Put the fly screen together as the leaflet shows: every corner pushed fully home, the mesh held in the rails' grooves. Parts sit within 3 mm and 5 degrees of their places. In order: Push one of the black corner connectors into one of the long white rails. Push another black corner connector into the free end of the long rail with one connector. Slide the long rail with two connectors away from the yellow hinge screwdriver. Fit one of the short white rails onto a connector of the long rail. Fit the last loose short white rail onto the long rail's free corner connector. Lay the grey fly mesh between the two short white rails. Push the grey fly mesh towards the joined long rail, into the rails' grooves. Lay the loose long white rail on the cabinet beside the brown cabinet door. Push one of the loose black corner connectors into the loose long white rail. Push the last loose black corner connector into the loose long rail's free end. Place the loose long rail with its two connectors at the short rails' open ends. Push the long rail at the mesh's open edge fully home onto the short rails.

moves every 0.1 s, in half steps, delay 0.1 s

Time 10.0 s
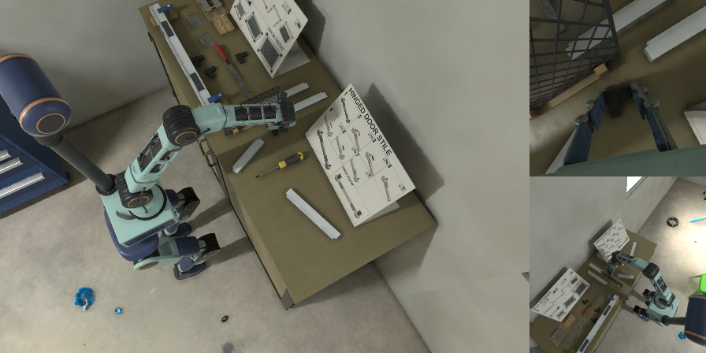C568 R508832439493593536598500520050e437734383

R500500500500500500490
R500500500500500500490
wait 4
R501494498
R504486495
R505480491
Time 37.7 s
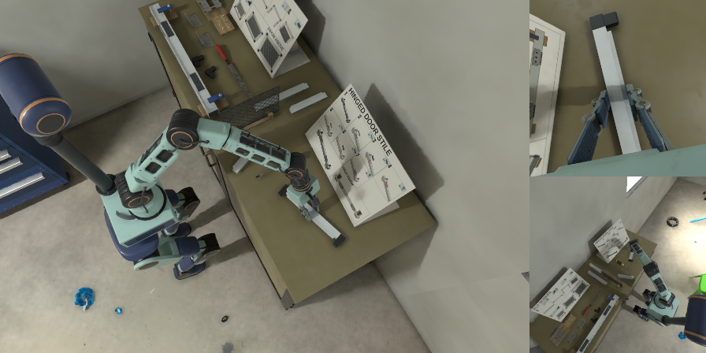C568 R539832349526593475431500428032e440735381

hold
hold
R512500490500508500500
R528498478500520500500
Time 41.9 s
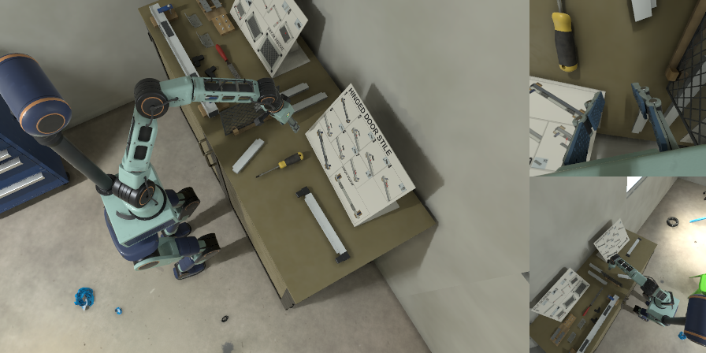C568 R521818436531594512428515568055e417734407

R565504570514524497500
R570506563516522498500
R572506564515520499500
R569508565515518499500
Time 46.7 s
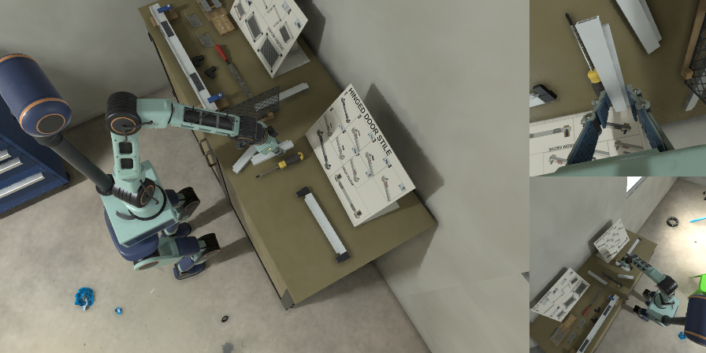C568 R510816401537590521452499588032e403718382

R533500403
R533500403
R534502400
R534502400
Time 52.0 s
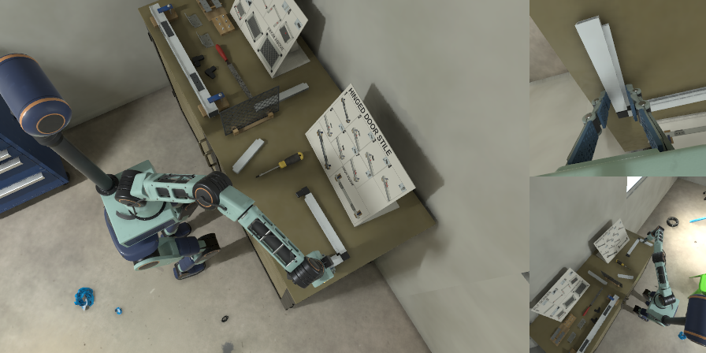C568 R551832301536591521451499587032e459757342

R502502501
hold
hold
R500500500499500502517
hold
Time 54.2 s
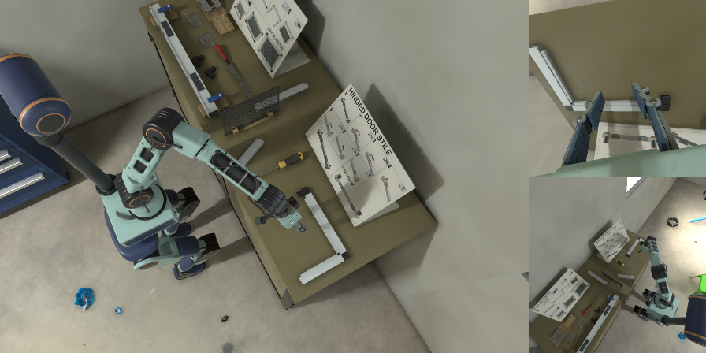C568 R520818339531595498441521578055e421723379

R434500582500488506500
R435500580508486507500
R434500582512486509500
R432500583515488510500
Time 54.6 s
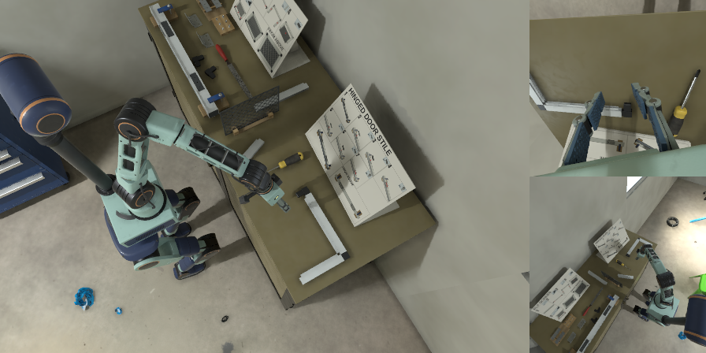C568 R505818357529596502433518572055e405717377

R431500585515488510500
R434500584515486512500
R434500582513488511500
R434500584509490510500
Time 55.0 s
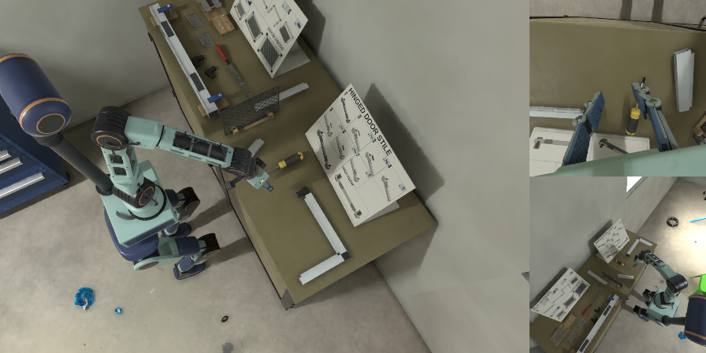C568 R491818376521597514426506567055e395713367

R432502583505490508500
R433506579502492505500
R441510570500494504500
R460516549
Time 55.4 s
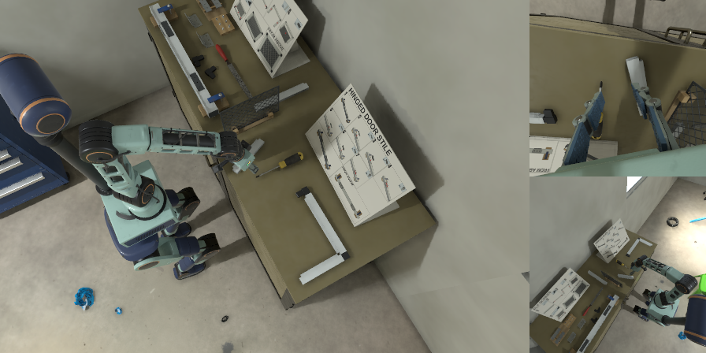C568 R476819393516597518422502562055e389713357

R480522524501498503500
R493516508
hold
R500500500
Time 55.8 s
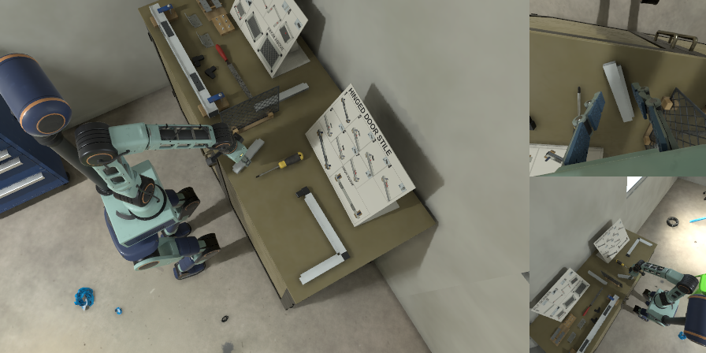C568 R472822398515597518421500561055e390713358

hold
R500504500
R502520505503498499500
R503538510
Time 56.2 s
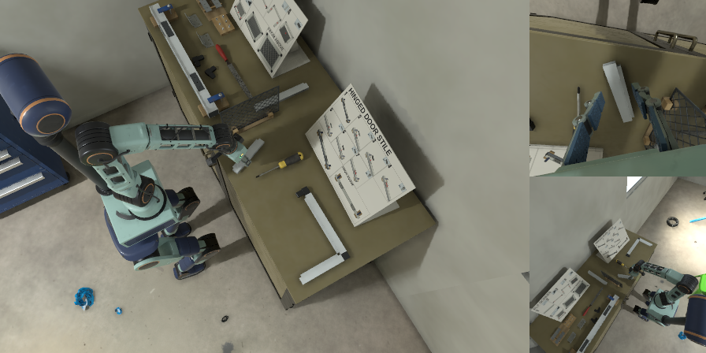C568 R472824399515597519420500560055e390713360

R505542508
R506532507
R503520503
R502512501
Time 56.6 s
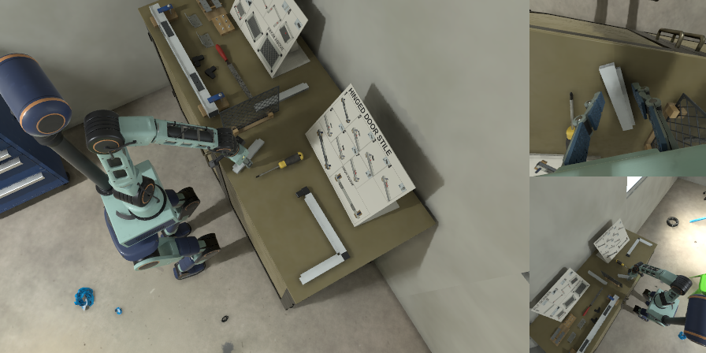C568 R473832400515597520420500560055e393713368

hold
R500502500
R499500502500498500500
R499500502500498500460
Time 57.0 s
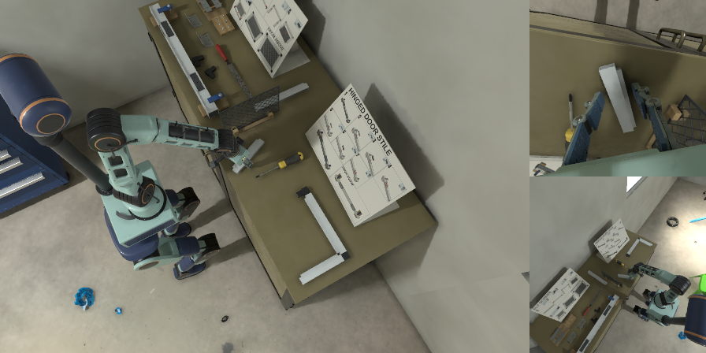C568 R473832400514597520420500560055e394713369

R500500500500500500460
R500500500500500500460
R500500500500500500460
R500500500500500500467
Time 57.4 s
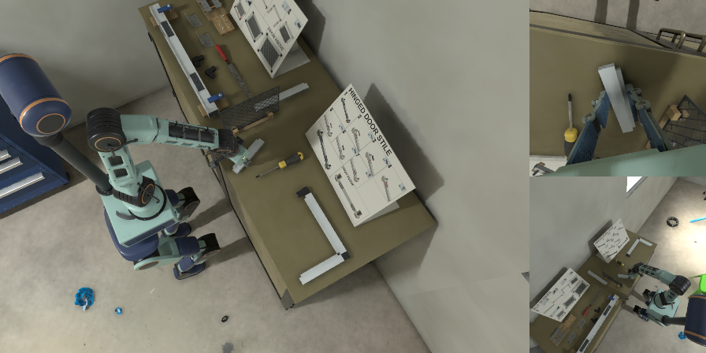C568 R473832401514597520420500560032e394713369

hold
hold
hold
R500478500
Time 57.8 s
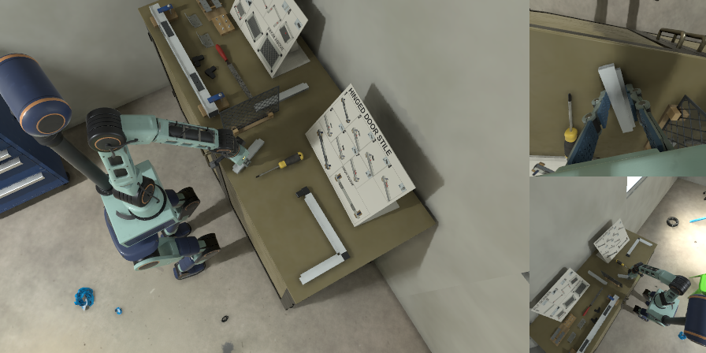C568 R473832401514597520420500560032e394713369

R503456497500496500500
R517442479500478500500
R534444462500456500500
R543460454500440500500
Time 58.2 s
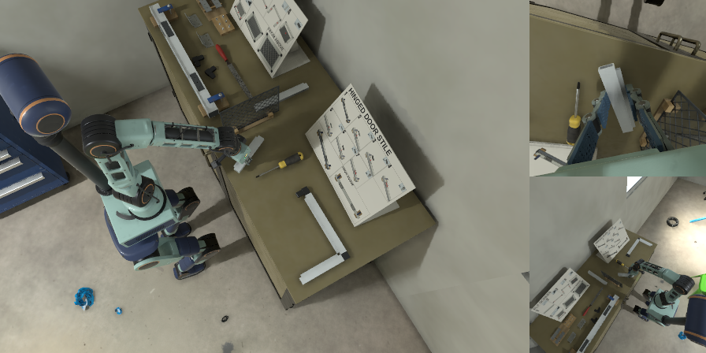C568 R477821396511597522411500545032e393713365

R543478454500428500500
R542490456500420500500
R542496456501416498500
R540500457501414498500
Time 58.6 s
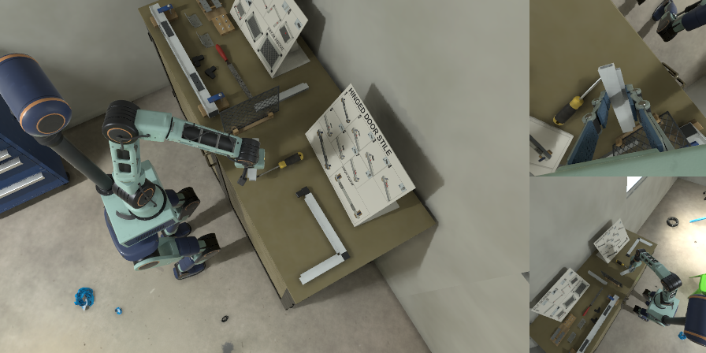C568 R486818386496597525401499488032e407718378

R538500457499412497500
R536500456499410497500
R535500458498410499500
R535502460500414500500
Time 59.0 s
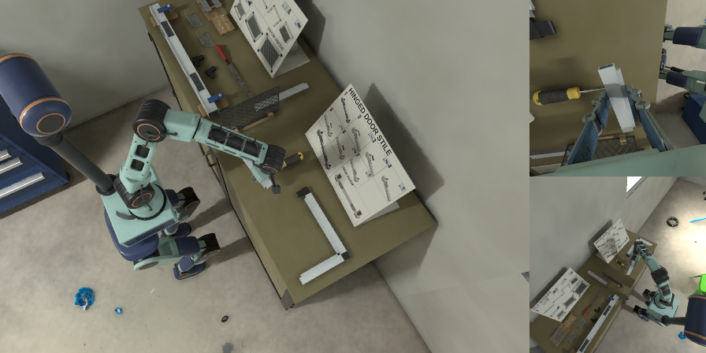C568 R494818377482597517430499429032e424725381

R537502459500412500500
R539502455501414498500
R539504455501414498500
R542510452499412497500
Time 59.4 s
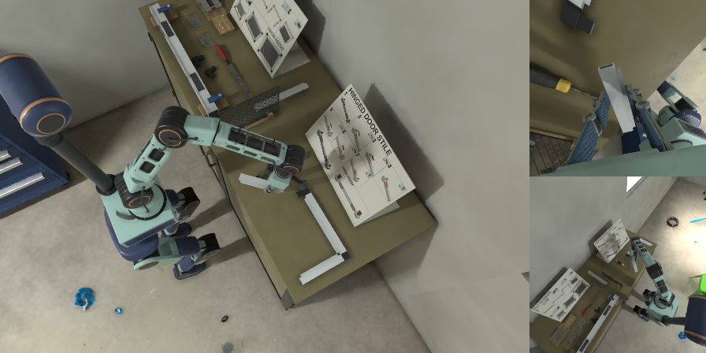C568 R503818367475597503489500401032e435732379

R545518451498416499500e533526498
R541532456498428499500e530526499
R533550463501444498500e525522497
R520550476501468498500e518514498
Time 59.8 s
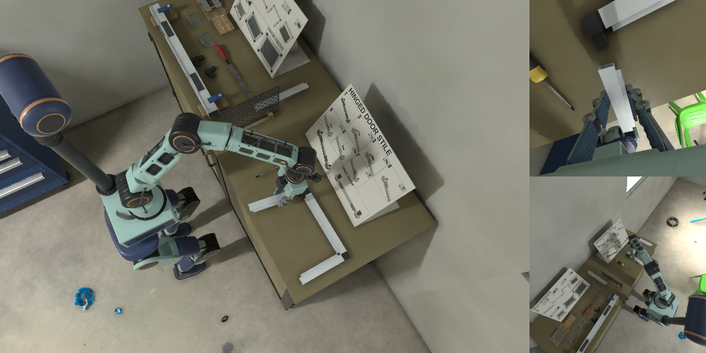C568 R511825357477597489543500409032e443737378

R508540490
R500522500498498499500
hold
R500500500
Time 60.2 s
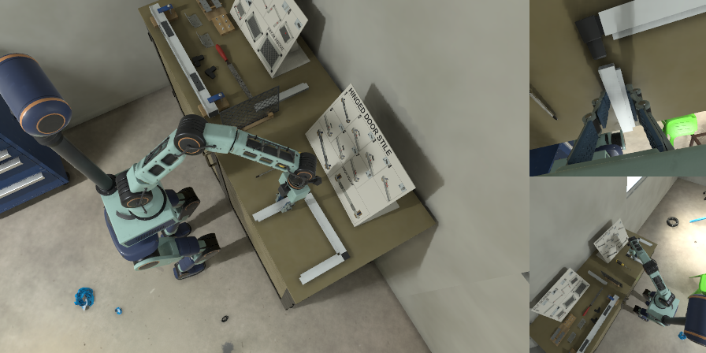C568 R512831356478597488548500412032e444739378

hold
hold
R503500503
R505502508
R505502510
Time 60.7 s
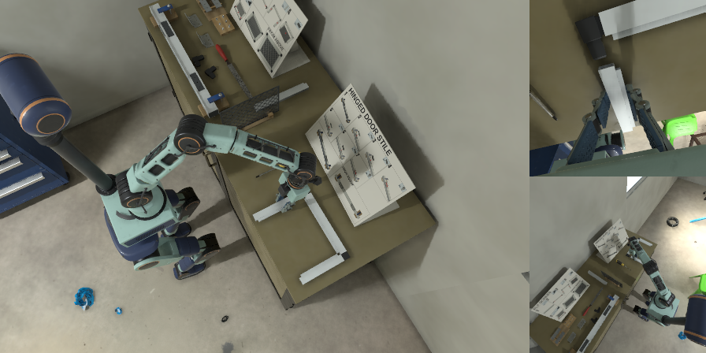C568 R513831356478597488547500412032e445739379

R505504508
R503504503502500501500
R500506500
R500506500
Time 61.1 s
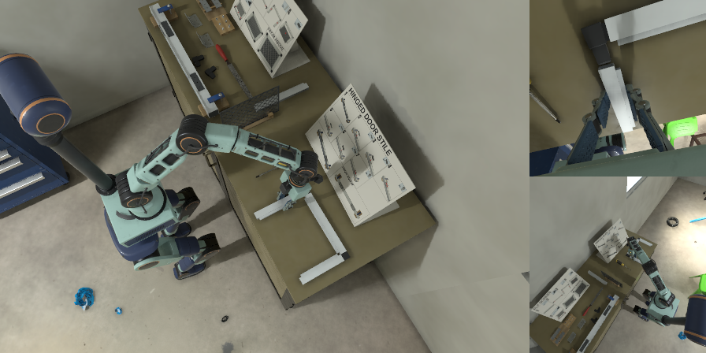C568 R514832358478597488547500412032e446740379

R500498500
hold
hold
hold
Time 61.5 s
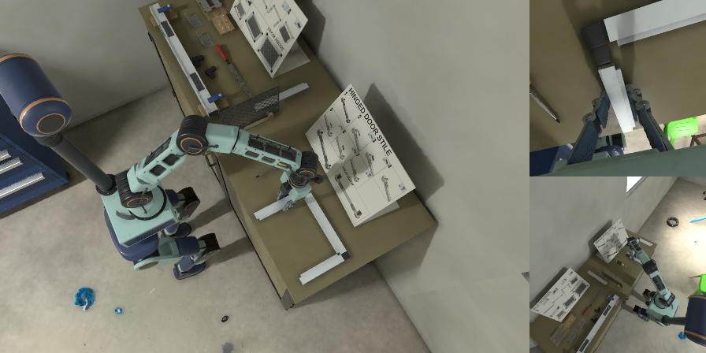C568 R513832358478597489547500412032e445740379

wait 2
R503500503
R507502505
R509502505
R509500504
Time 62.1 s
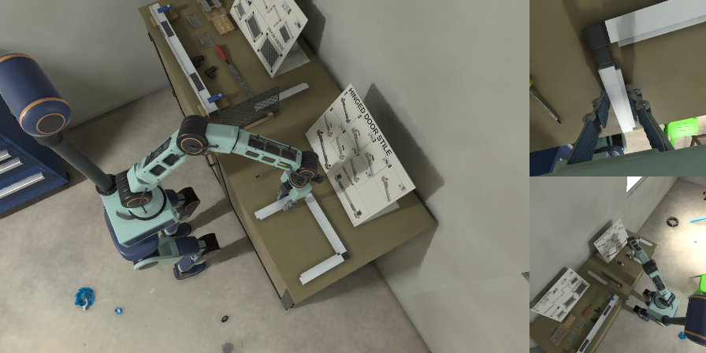C568 R514832358478597488547500412032e446741379

R507500503
R509500505
R512500507
R514500508
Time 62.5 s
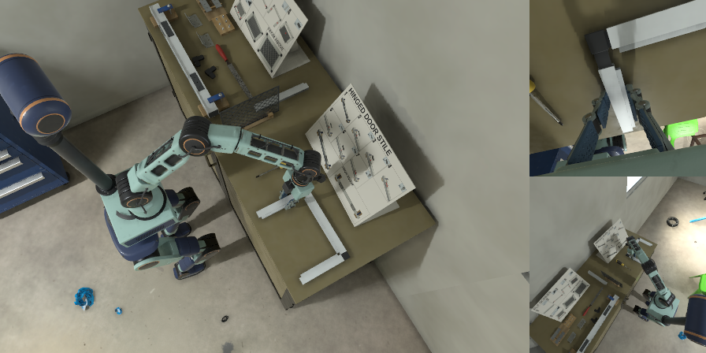C568 R516832359478597488547500412032e448743379

R516500504
R515500501
R515500501
R513500501
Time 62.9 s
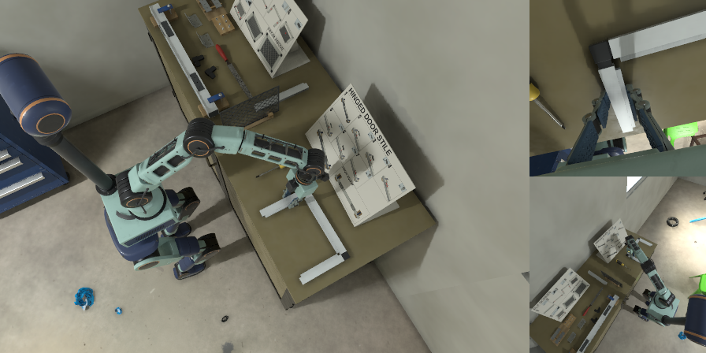C568 R520832360477597488547500412032e450745379

R510500502
R506500502
hold
hold
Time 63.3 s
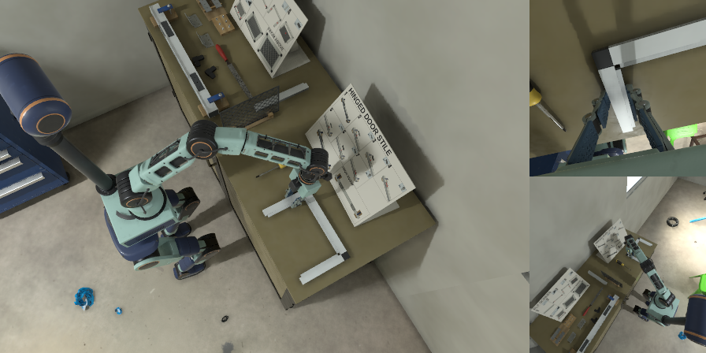C568 R521832361478597488547500412032e452746378

R500500500500500500517
hold
hold
hold
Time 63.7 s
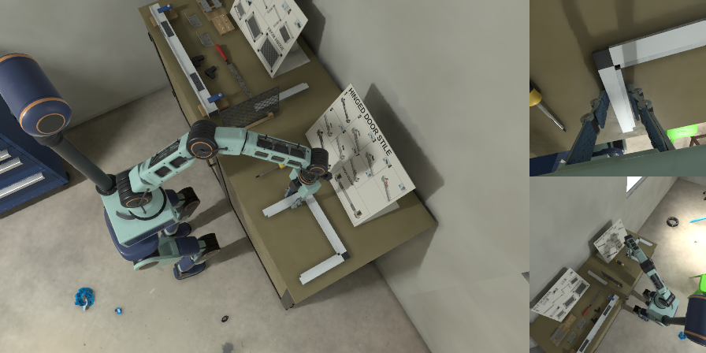C568 R521832361477597488547500412048e452746379

hold
hold
R500478500501498498500
R499454504503492499487
R491432518508472495500
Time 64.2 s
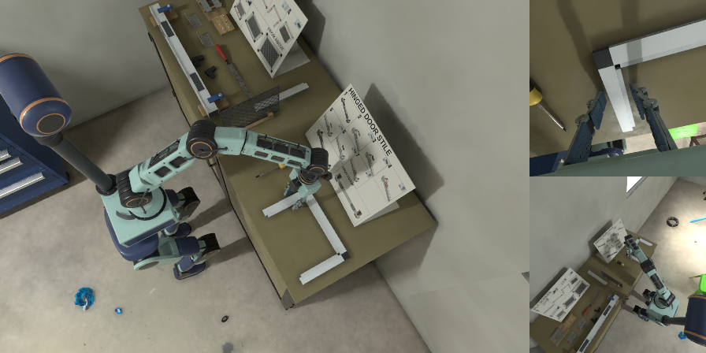C568 R521829361479597489549500413049e450744378

R483424532514454490500
R473424548515442482500
R472438556516434476500
R470446561513430471500
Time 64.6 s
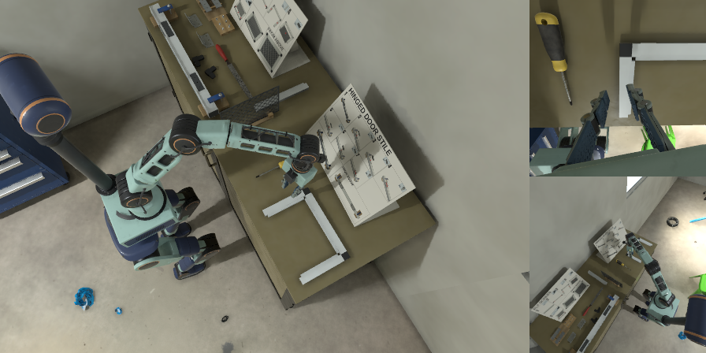C568 R517813369492599493577502437036e433729376

R468454561510428469500
R468456561505426470500
R468458561501422468500
R468460561496422473500
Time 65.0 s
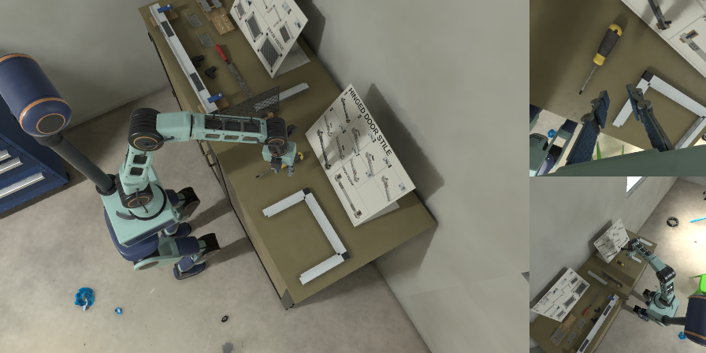C568 R511803382518598502598483488036e410717370

R468460561491420479500
R470460561485420488500
R468460561483420494500
R468458563482418497500
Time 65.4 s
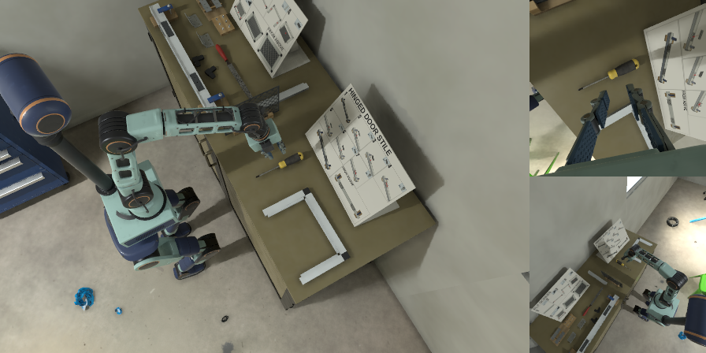C568 R504794396528596508583471547036e400714367

R466460562481418499500
R465462564483418500500
R463466567484420498500
R465470570485422494500
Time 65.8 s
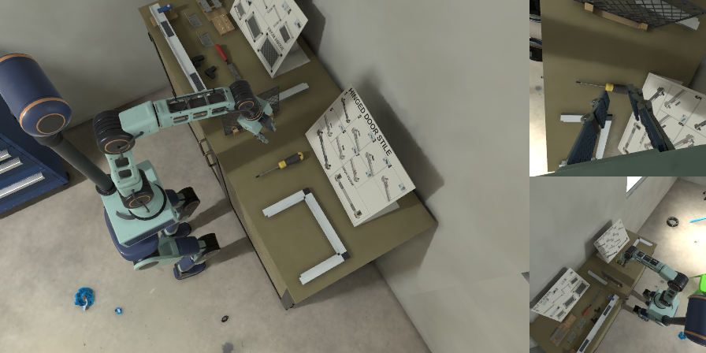C568 R496785410523597511539481590036e399714368

R464474572486426491500
R464478578489428485500
R462484584487430482500
R462492584487440482500
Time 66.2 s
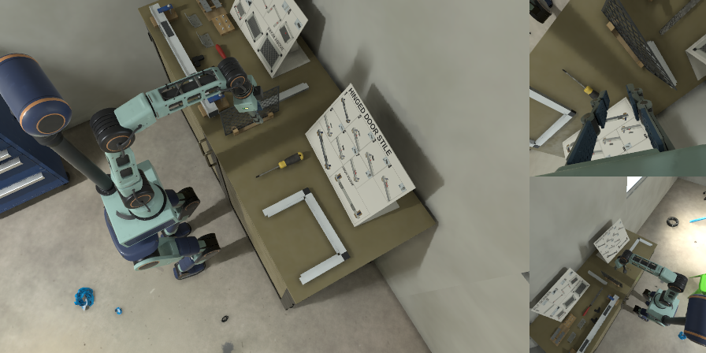C568 R488780426525596514483490598036e397714369

R465498581491450484500
R475502559495470490500
R482502540498486495500
R493500519501496498500
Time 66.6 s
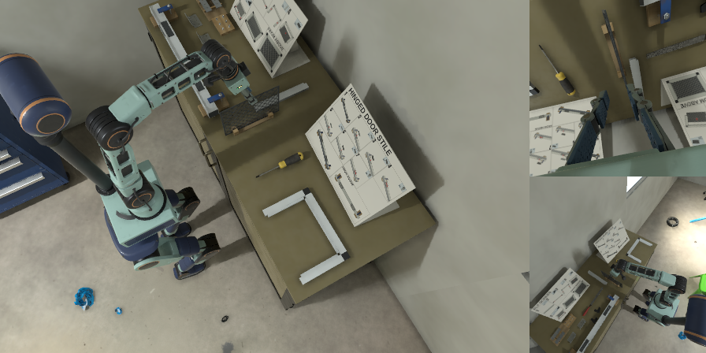C568 R481779442530594516453500588036e396714371

R499500504
hold
R500500500
R499504502500500500494
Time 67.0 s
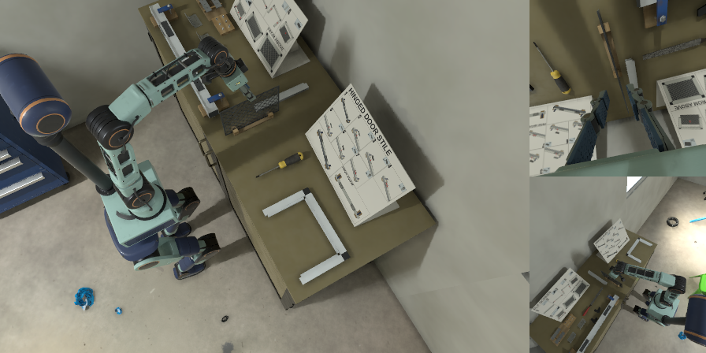C568 R481780443530594517452500588036e396714371

R500530504
R499558508500500500488
R499562508
R499548504
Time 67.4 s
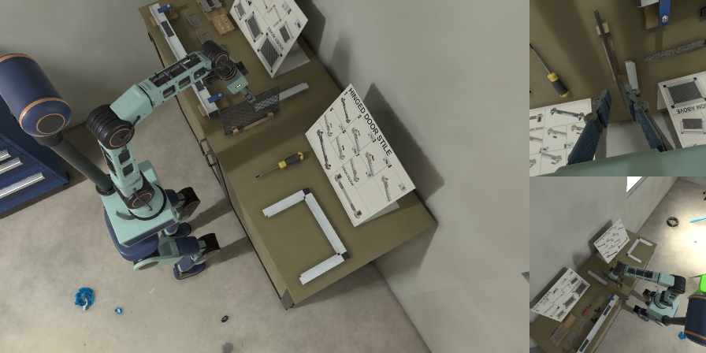C568 R481788444530594516452500588022e397714372

R500530500
R500518500
R501508498
hold
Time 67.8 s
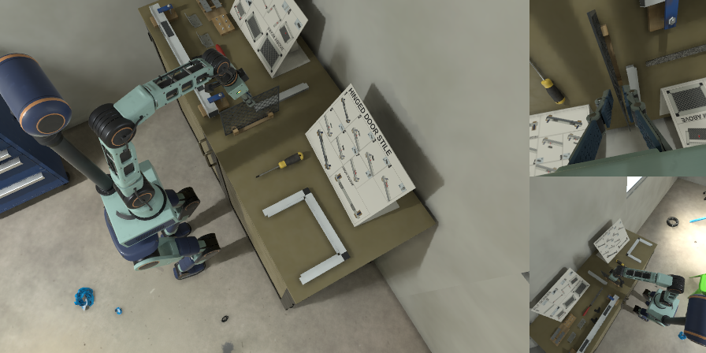C568 R480794444530594517452500588022e397714372

R500500500
R500500500500500500478
hold
hold
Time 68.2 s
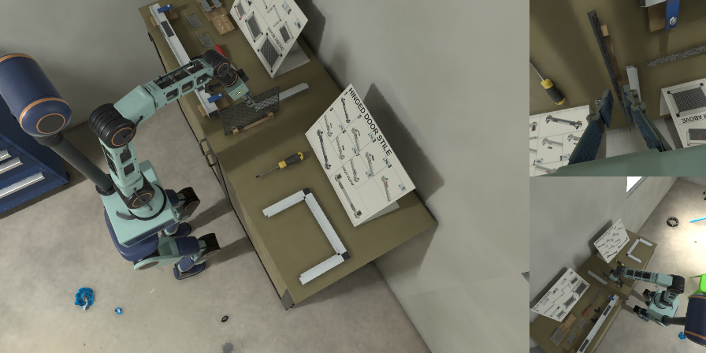C568 R481794444530594517452500588018e397714372

hold
hold
hold
hold
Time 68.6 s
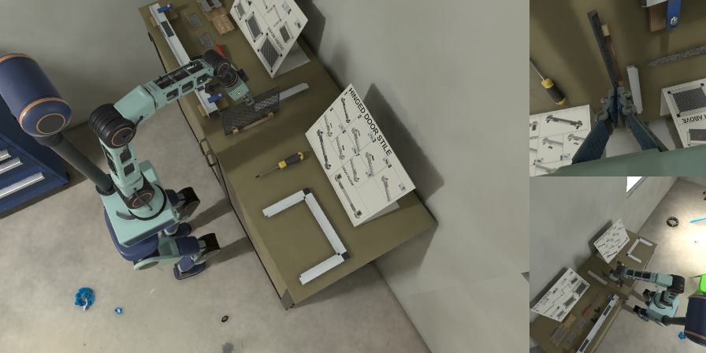C568 R481794444530594516452500588001e397714372

hold
R499492502
R499482502
R497472501
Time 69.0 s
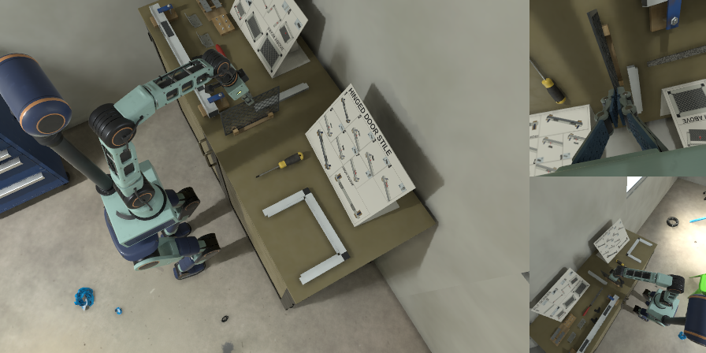C568 R481793444530594516452501587001e397714372

R497466501
R499456502
R501452498501502503500
R512458485502512505500
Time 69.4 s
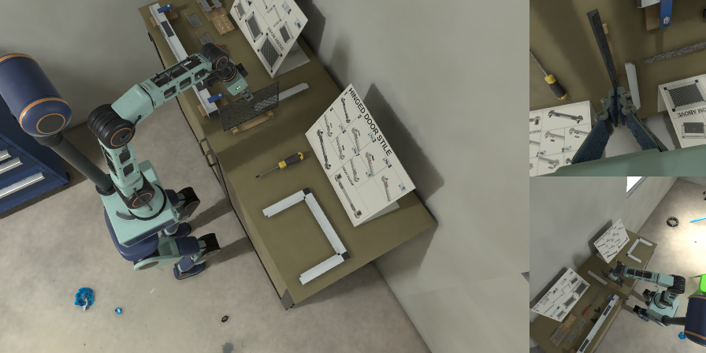C568 R480785445530594517452500588001e397714372

R523470473506524507500
R534472455510538512500
R541464438513548518500
R540466430514552520500
